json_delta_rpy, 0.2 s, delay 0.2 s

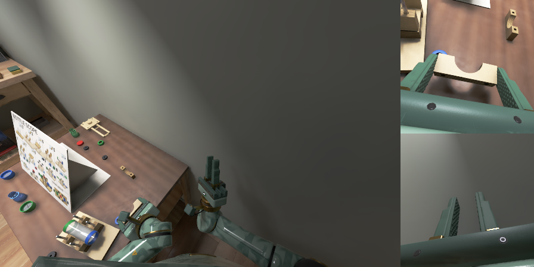R 376 -22 1037, 60 0 80, -71 -46 53, 26. L 277 273 820, 42 71 -57, 86 -51 1, 85. Base. Head 3 48. Camera 122 4 1445, 67 3 -74, 5 -100 0

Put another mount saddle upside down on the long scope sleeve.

{"left": {"position": {"x": 3.4, "y": 20.5, "z": 19.3}, "rotation": {"roll": -7.1, "pitch": 2.3, "yaw": 0.9}, "grip": 0.68}}
